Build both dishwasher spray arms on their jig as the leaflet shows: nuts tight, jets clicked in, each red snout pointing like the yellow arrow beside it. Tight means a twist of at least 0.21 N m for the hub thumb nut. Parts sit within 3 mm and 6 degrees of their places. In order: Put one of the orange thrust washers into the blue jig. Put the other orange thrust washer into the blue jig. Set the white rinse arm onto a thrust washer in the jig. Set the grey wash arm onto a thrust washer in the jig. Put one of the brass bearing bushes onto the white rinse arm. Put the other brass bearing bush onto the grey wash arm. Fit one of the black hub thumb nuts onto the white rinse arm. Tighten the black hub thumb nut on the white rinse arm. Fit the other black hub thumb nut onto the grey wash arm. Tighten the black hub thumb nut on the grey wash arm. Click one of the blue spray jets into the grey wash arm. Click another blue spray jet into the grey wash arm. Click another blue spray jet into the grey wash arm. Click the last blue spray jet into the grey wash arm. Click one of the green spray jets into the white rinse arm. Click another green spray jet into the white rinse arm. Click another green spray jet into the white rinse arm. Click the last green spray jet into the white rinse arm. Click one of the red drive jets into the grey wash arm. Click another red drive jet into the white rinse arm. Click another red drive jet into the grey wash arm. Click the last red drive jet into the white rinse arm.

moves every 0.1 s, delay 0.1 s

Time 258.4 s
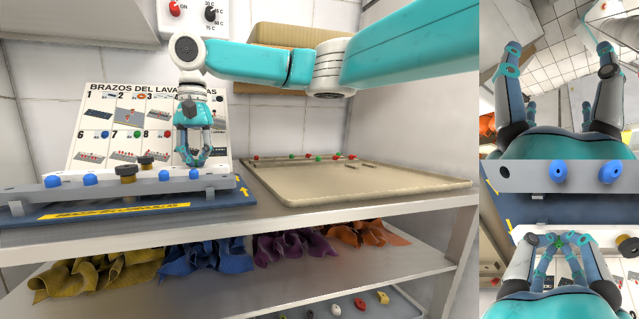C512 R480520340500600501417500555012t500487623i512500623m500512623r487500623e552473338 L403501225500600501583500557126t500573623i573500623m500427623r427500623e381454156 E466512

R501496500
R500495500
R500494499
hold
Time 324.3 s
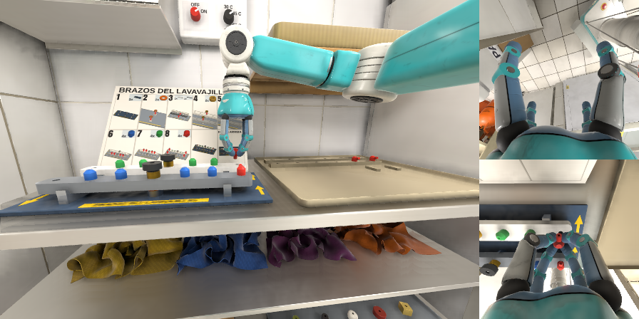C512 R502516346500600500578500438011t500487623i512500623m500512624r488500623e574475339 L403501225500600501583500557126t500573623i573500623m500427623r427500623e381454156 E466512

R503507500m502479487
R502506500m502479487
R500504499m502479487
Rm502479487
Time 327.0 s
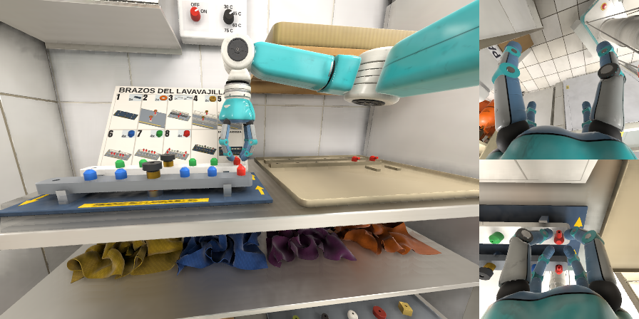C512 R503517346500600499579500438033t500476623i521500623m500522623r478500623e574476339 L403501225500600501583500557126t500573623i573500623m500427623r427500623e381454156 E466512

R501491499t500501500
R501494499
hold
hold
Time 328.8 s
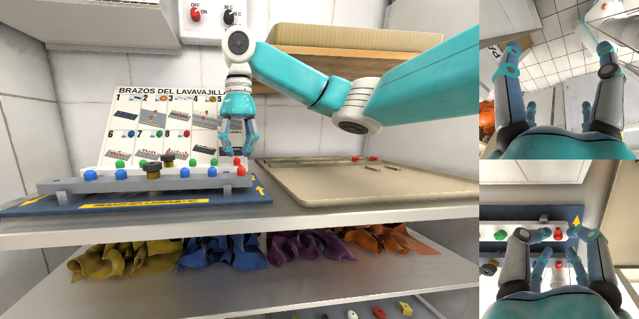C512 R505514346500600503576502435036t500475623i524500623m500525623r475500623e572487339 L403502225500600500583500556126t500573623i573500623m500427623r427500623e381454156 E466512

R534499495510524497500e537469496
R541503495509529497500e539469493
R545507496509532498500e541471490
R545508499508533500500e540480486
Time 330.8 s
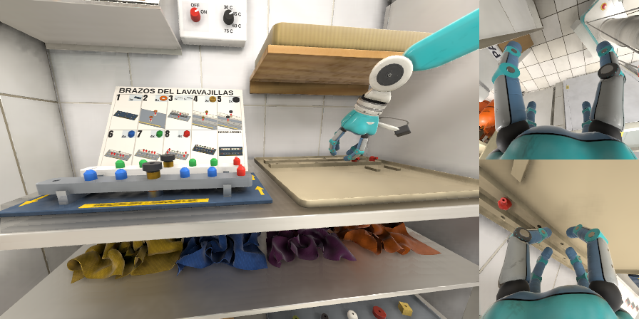C512 R584520371490589545401493492036t500475623i524500623m500525623r475500623e628444293 L403502225500600501583500556126t500573623i573500623m500427623r427500623e381454156 E466512

R532498526498528520500
R531501524493528515500
R528503521489525510500
R521504515488519504500
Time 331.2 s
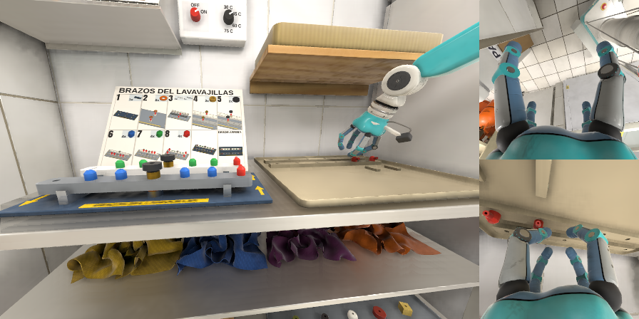C512 R598520383485587547412467534036t500475623i524500623m500525623r475500623e628446294 L403501225500600501583500557126t500573623i573500623m500427623r427500623e381454156 E466512

R514503508490513500500
R507501503494507499500
hold
hold
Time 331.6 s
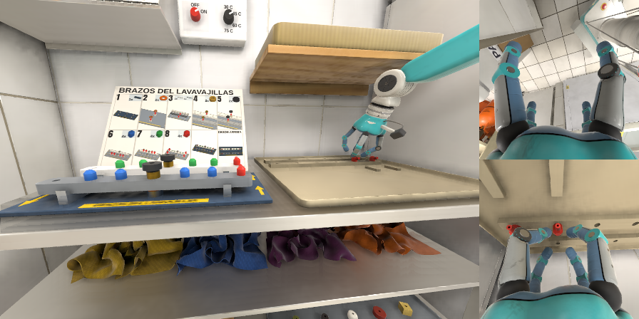C512 R604522387491593536423471556036t500475623i524500623m500525623r475500623e627451300 L403501225500600501582500557126t500573623i573500623m500427623r427500623e381454156 E466512

hold
R501501500494500499500
R501504500488500498500
R500506501485499498500
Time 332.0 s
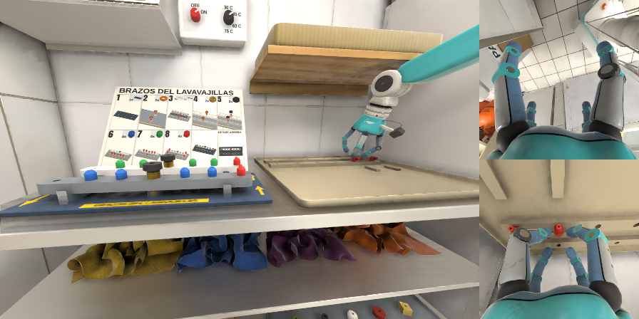C512 R605523387492596528422477559036t500475623i524500623m500525623r475500623e626454304 L403502225500600501583500556126t500573623i573500623m500427623r427500623e381454156 E466512

R500506501484499499500
R500507501484500499500
R500507501486500498500
R500503500492500499500
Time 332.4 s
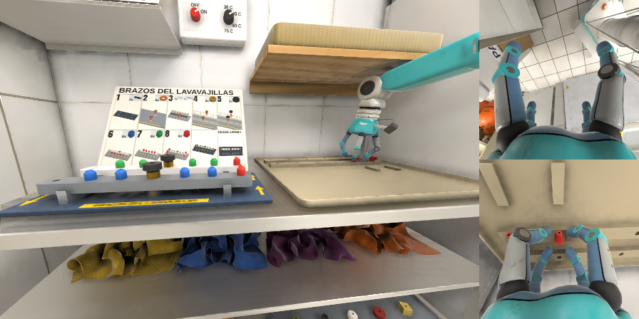C512 R605526387494600507422491562036t500475623i524500623m500525623r475500623e623461311 L403501225500600501583500557126t500573623i573500623m500427623r427500623e381454156 E466512

hold
R501498499500500500500
Rt500504500i495500500m500496500r503500500
R500499500t500505500r504500500
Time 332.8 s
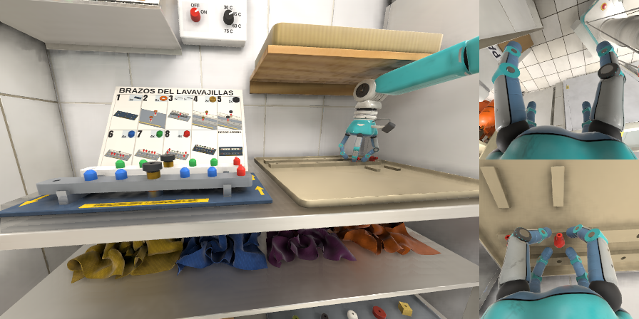C512 R605527387494600503422494562036t500476623i524500623m500525623r475500623e621464315 L403501225500600501582500557126t500573623i573500623m500427623r427500623e381454156 E466512

Ri494500499m500496500
Rt500505500i494500499m500495500r504500500
Rt500505500i495500500r504500500
Rt500505500i496500500m500495500r504500500
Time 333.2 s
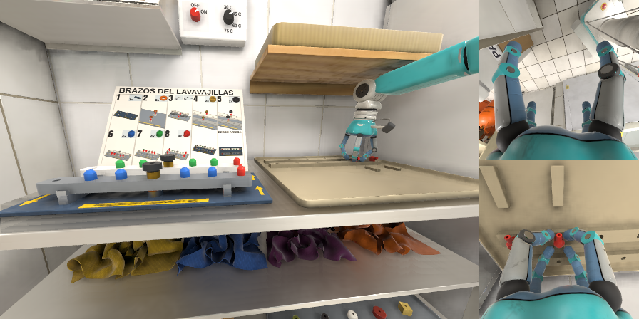C512 R605527387494600503422494562023t500483623i517500623m500519623r480500623e621464315 L403501225500600501583500557126t500573623i573500623m500427623r427500623e381454156 E466512

Rt500505500i496500500m500495500r504500500
Rt500505500i495500500m500495500r504500500
Rt500505500i495500500m500495500r504500500
Rt500499500i501500500m500497500r504500500
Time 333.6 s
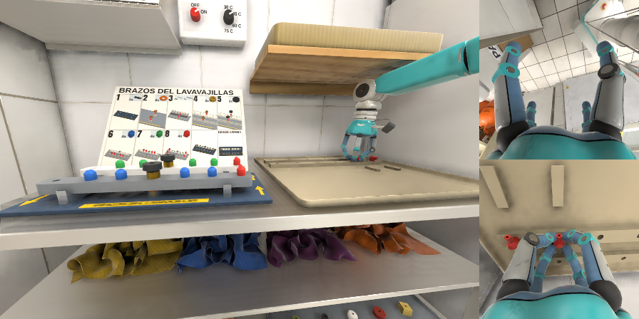C512 R605527387494600503422494562014t500487624i514500624m500514624r485500623e621464315 L403502225500600501583500556126t500573623i573500623m500427623r427500623e381454156 E466512

Ri501500499m500500499r505500500
Rt500503499i497500499m500497499r501500500
Rt500509496i488500495m500490495r507500496
Rt500513494i483500492m500484492r513500492
Rr514500492
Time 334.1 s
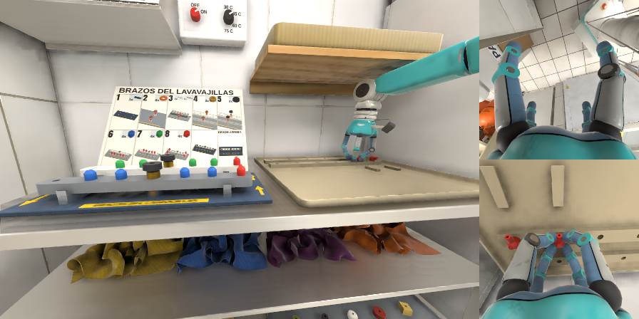C512 R605527387494600503422494562012t500488623i513500623m500513623r487500623e621464314 L403502225500600501583500557126t500573623i573500623m500427623r427500623e381454156 E466512

R500497499i484500491m500484491
R500493499
R500488500501500500500i483500491m500484491
R499490499508500501500t500512494m500483491r514500492
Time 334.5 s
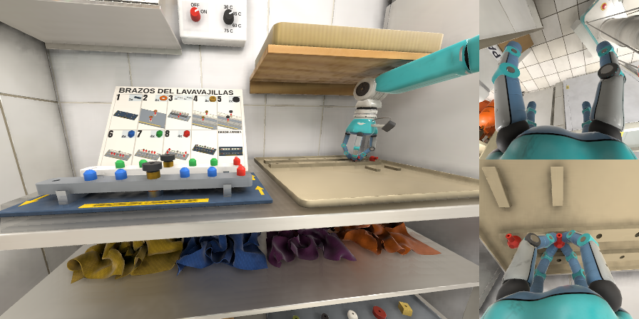C512 R605525387494600503422494562011t500488623i512500623m500513623r488500622e621463314 L403501225500600501583500557126t500573623i573500623m500427623r427500623e381454156 E466512

R497495497514500502500
R493496494517501503500t500512493i482500490
R487496493518501503500t500513493m499482490r515500492
R477496490518501503500m499482490
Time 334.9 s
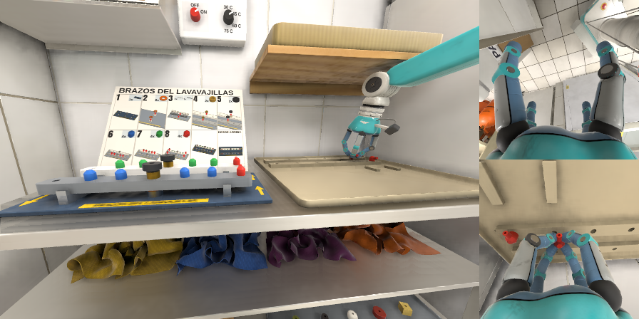C512 R601524386491596527423476559011t500488623i512500623m500513623r488500622e626454304 L403501225500600501582500557126t500573623i573500623m500427623r427500623e381454156 E466512

R467496486517501504500i481500489r515500491
R458494482513500504500m499481489r516500491
R452493480509500503500
R449493480505501502500t500514492i480500488m499481489
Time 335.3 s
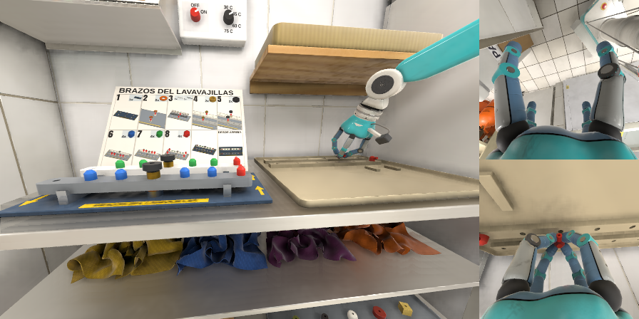C512 R583522379487588546425461553011t500488623i512500623m500513623r488500622e627447298 L403502225500600501583500557126t500573623i573500623m500427623r427500623e381454156 E466512

R449493480503501502500m499480489
R449492480501501501500m499480488r517501490
R449491480499501500500m499480488
R449491480498501500500i479501487m499480488
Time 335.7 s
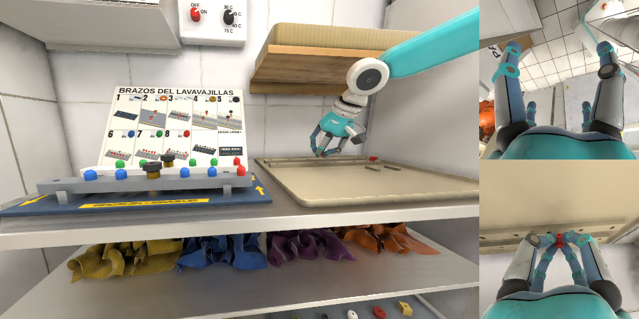C512 R561519370487587548426459553011t500488623i512500623m500512623r488500622e625453305 L403501225500600501583500557126t500573623i573500623m500427623r427500623e381454156 E466512

R451491480497501500500t500515491m499480488r517501490e483527533
R451490479496501499500i479501487m498480488
R450488479495500499500m498480488r517501491
R451490479495501499500m498480488r517501491
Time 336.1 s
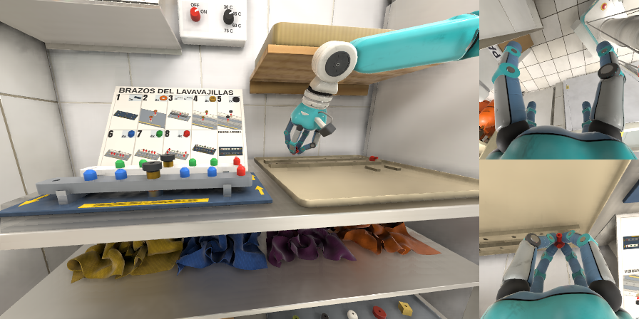C512 R542515362489589545426462556011t500488623i512500623m500512623r488500622e619462316 L403501225500600501583500557126t500573623i573500623m500427623r427500623e381454156 E466512

R451490479495501499500m498480488r516501491
R450490479495501499500m498480488r516501491
R449491479496501499500m498480488r516501491
R449492479496501499500m498480488r516501491e442505522
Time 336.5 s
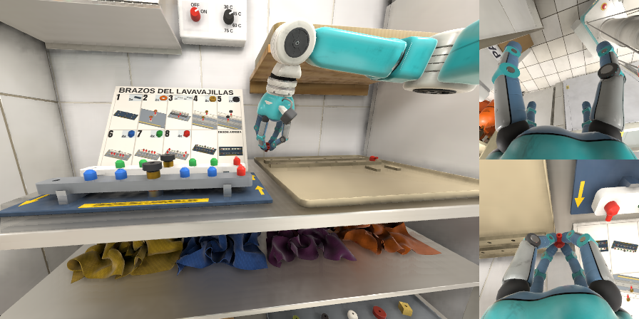C512 R517511352491592537426468560011t500488623i512500623m500512623r488500622e593473334 L403501225500600501583500557126t500573623i573500623m500427623r427500623e381454156 E466512

R450492480496501499500m498480488r516501491
R450492480497501499500m498480488r516501491
R449494480496500499500i479501488m498480488r516501491e445492506
R449494481496500500500i479501488m498480488r516501491e447489501
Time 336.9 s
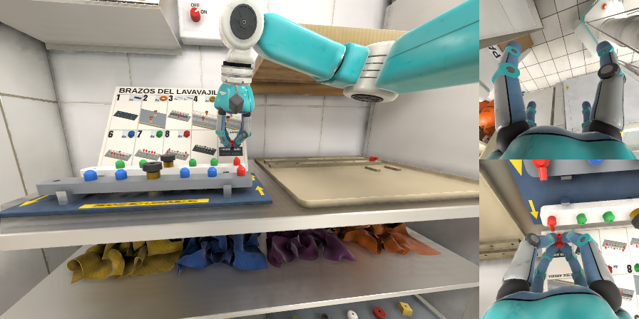C512 R494509343493595532427474562011t500488623i512500623m500512623r488500622e568472339 L403502225500600501583500556126t500573623i573500623m500427623r427500623e381454156 E466512

R449494481496501500500i479501487m498480488r516501491e448488497
R449495482495501500500i479501487m497480488r516501491e450487493 Le500499499
R449496483495501501500i479501487m497480488r516501491e450491489
R449497482494500501500i479501487m497480488r516501491
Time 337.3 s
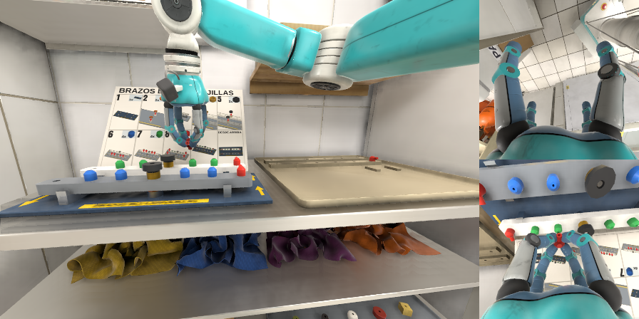C512 R474508337494596526427478565011t500488623i512500623m500512623r488500622e550468338 L403502225500600501583500557126t500573623i573500623m500427623r427500623e381454156 E466512

R449497483493500501500t499515492i479501487m497480488r516501491
R449497483493501500500t499515492i479501487m497480488r516501491
R450499483493501500500t499515491i479501487m497480488r516501491
R453500484492500501500t499515491i479501487m497480488r516501491
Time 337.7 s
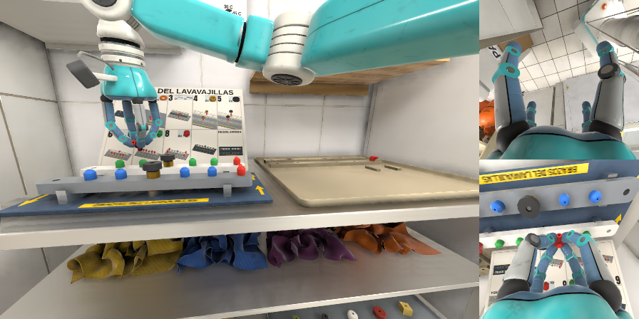C512 R449508328495599514428486568011t500488623i512500623m500512623r488500622e523468327 L403501225500600501582500557126t500573623i573500623m500427623r427500623e381454156 E466512

R458501486492500501500t499515491i479501487m497480488r516501491
R469501489494500500500t499515491i479501487m497480488r516501491
R480500492496500500500t499515491i479501487m497479487r516501491
R490500496t499515491i479501487m497480488r516501491
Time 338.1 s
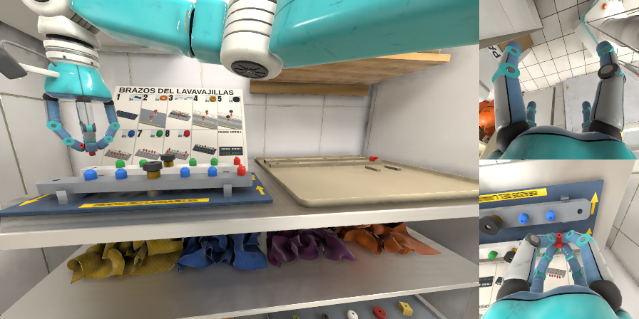C512 R434509323495600504428494569011t500488623i512500623m500513623r488500622e508468315 L403501225500600501583500557126t500573623i573500623m500427623r427500623e381454156 E466512

Rt499515491i479501487m497480488r516501491
Rt499515491i479501487m497480488r516501491
Rt499515491i479501487m497480488r516501491
R501498500t499515491i479501487m497480487r516501491 B500500501
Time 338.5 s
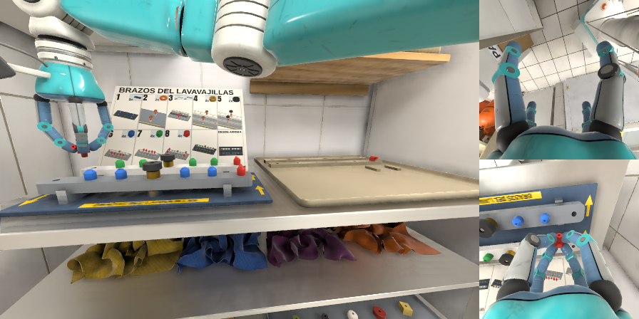C512 R433509322495600504428493569011t500488623i512500623m500513623r488500622e507468314 L403501225500600501583500556126t500573623i573500623m500427623r427500623e381454156 E466512

Rt499515491i479501487m497480487r516501491 B500500510
R501498499499500500500t499515491i479501487m496480488r516501491 B500500525
R500497498t499515491i479501487m496480488r516501491 B500500536
Rt499515491i479501487m496480488r516501491 B500502530
